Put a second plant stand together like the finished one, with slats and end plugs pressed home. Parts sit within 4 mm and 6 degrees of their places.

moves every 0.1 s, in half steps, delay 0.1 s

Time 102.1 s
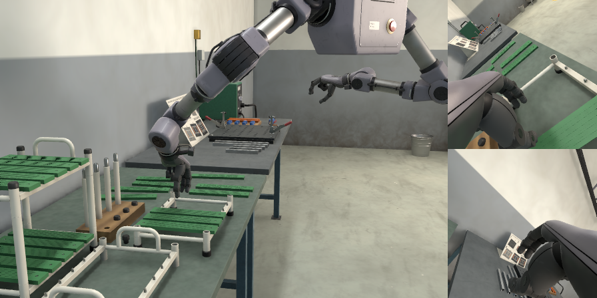C513 R601553757454578543437437545043t515518624i523576625m505576625r489540566l473538559e696538669 L462612610498600495471495404051t515486624i523421625m505420625r489460566l473462559e501509554

B561499443
B561498443
B560498443
B552499450
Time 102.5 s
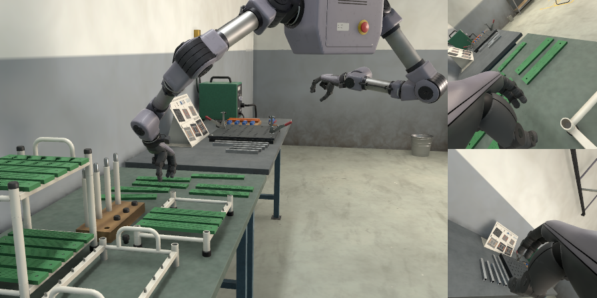C513 R607553778462577550445437555043t515518624i523576625m505576625r489540566l473538559e686538675 L445612657497600496455495411051t515486624i523421625m505420625r489460566l473462559e474509594

B543500459
B531500471
B516500485
hold
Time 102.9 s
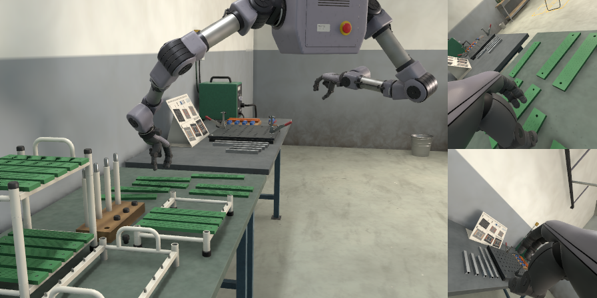C513 R612553789467577554450437560043t515518624i523576625m505576625r489540566l473538559e681538678 L439612683497600496447495415051t515486624i523421625m505420625r489460566l473462559e463509618

hold
hold
hold
hold
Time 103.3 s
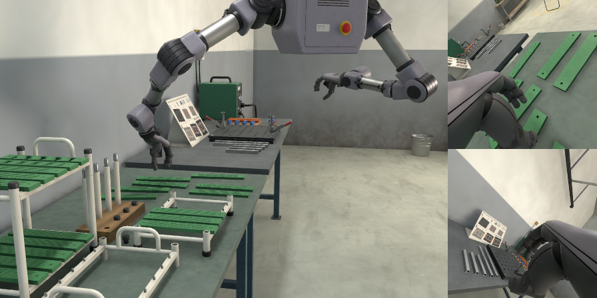C513 R612553788467578554450437560043t515518624i523576625m505576625r489540566l473538559e681538678 L440612682497600496447495415051t515486624i523421625m505420625r489460566l473462559e463509617

hold
L496512520500494500500
L491524541503486499500
L490536564505478497500
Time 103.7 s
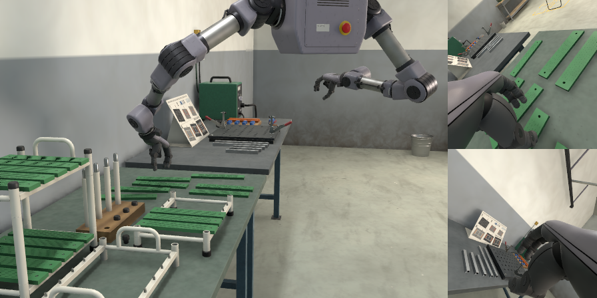C513 R612553788467578554450437560043t515518624i523576625m505576625r489540566l473538559e681538678 L439615686498600497452496413051t515486624i523421625m505420625r489460566l473462559e466516619

L485542573504474499500
L484548581503470499500
L485546579503470499500
L487538565504476499500
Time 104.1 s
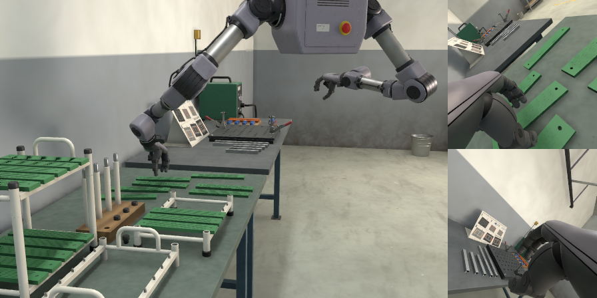C513 R613553788467578554450437560043t515518624i523576625m505576625r489540566l473538559e680538678 L436624702500600499470499405051t515486624i523421625m505420625r489460566l473462559e474533632

L488528549504482501500
L494514525
L498506508
hold
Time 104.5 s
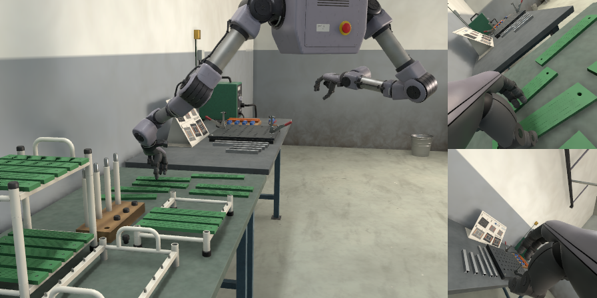C513 R612553788467578554450437560043t515518624i523576625m505576625r489540566l473538559e681538678 L434628709500600500478500403051t515486624i523421625m505420625r489460566l473462559e477537639

hold
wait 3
L501500498
hold
hold
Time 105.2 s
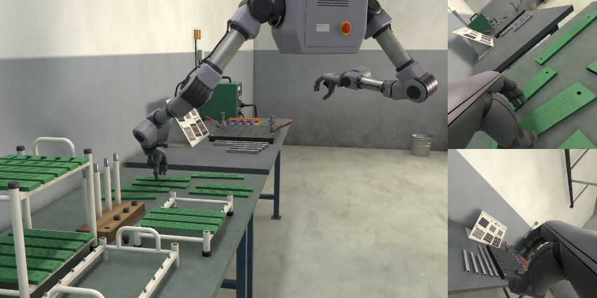C513 R612553788467578554450437560043t515518624i523576625m505576625r489540566l473538559e681538678 L434628708500600500478500403051t515486624i523421625m505420625r489460566l473462559e477537639

hold
L503516499500498500500
L503530497
L503536497
L500530500
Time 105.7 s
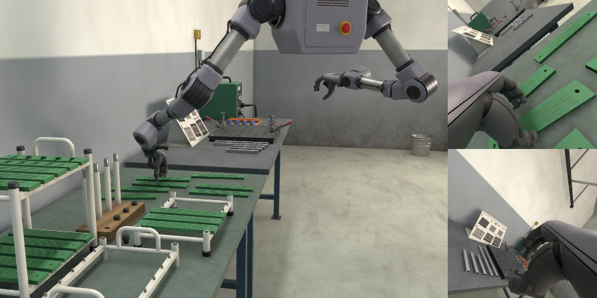C513 R613553788467578554450437560043t515518624i523576625m505576625r489540566l473538559e681538678 L435632708500600501478501402051t515486624i523421625m505420625r489460566l473462559e478539642

L500526500
L500522500
hold
L500504500
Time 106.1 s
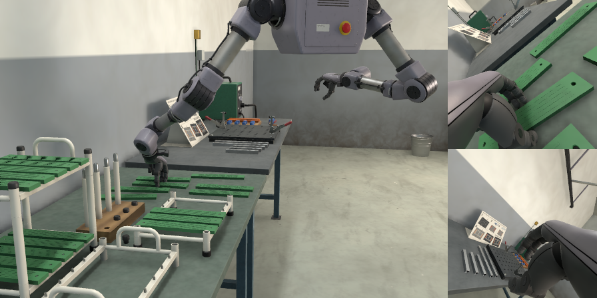C513 R612553788467578554450437560043t515518624i523576625m505576625r489540566l473538559e681538678 L435637708500600501478501402051t516487624i523421625m505420625r489460566l473462559e479541647

hold
Lt499498500i500502500m500501500
Lt499495500i500505500m500504500
hold
Li500505500m500504500
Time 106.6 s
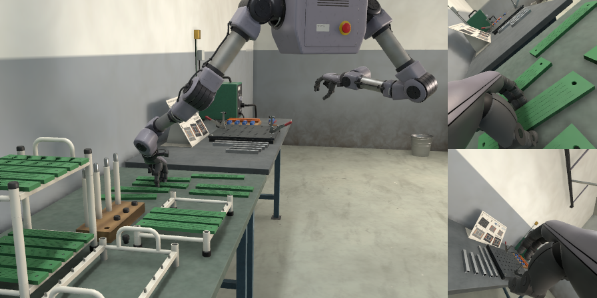C513 R612553788467578554450437560043t515518624i523576625m505576625r489540566l473538559e681538678 L435637708500600500478500402047t516485624i523424625m505424625r489460566l473462559e479541647

Lt499495500i500505500m500504500
Li500505500m500504500
Li500505500m500504500
Lt500495500i500505500m500504500
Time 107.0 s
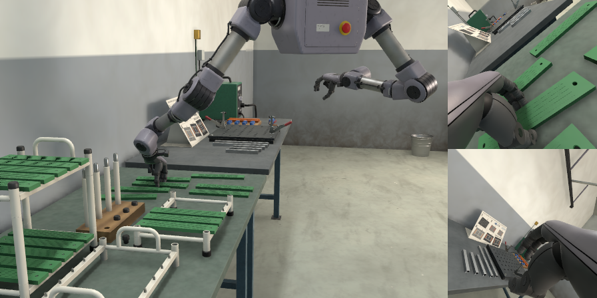C513 R612553788467578554450437560043t515518624i523576625m505576625r489540566l473538559e681538678 L435637708500600500478500402041t515484624i523429626m505429625r489460566l473462559e479541647

Li500505500m500504500
Lt500499500i500503500m500499500
Lt501485498i500506498m500505498r500500499l500500499
Lt502471493i499513496m500512495r500500497l500500497
Lt503461488i499518495m500517494
L504502499r500500497l500500498
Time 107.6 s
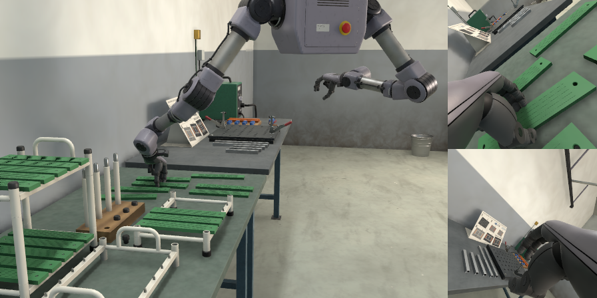C513 R612553788467578554450437560043t515518624i523576625m505576625r489540566l473538559e681538678 L434637708500600500478500402036t515482624i522431625m505431624r489460564l473462557e479541647

L504498501503500499500t503462488i498519495m500517494r500500497l500500498
L502490501t504463488l500500498
L500482500t504467490i499517495m500516494r500500497l500500498
L498474499t504471492i499514496m500513496l500499498
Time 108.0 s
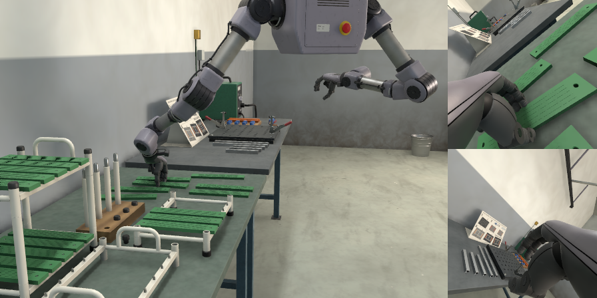C513 R612553788467578554450437560043t515518624i523576625m505576625r489540566l473538559e681538678 L435636708500600501478501402036t514481624i522431626m505430625r489460560l473462555e479540644

L500472500t504475494i499512496m500511496r500499497l500499498
L500474500t503478495i499511497m500510497l500499498
L500478500t503480496i499510497m500509497r500499498l500499498
Li499510498r500499498
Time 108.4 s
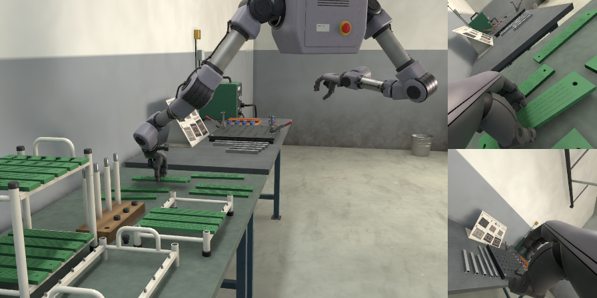C513 R612553788467578554450437560043t515518624i523576625m505576625r489540566l473538559e681538678 L435630708500600501479501402037t515482624i523430625m505430625r488459557l473461552e477538639

L500496500t502478495i499511497m500510497l500499499
Lt502475494i499513497m500512496r500499499
Lt502472493i499515496m500513496
L499498497t503470492i499516496m500514495r500499500
